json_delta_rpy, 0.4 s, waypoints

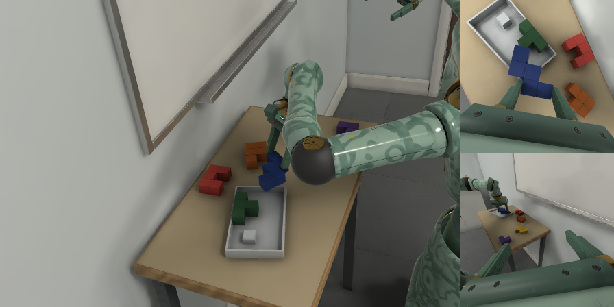R 428 -377 1017, 60 75 -28, 80 -55 26, 110. L 541 223 851, 23 32 -92, 82 -58 1, 58. Base. Camera 147 1124 1600, 41 -69 -59, -90 -43 -11

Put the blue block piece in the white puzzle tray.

{"right": {"position": {"x": 0.0, "y": -0.1, "z": 0.0}}, "left": {"position": {"x": 23.6, "y": 26.3, "z": -0.2}, "rotation": {"roll": -0.2, "pitch": 0.0, "yaw": 26.2}, "grip": 0.44}, "base": {"forward": 0.1, "left": -0.2, "turn_left": 0.0}}
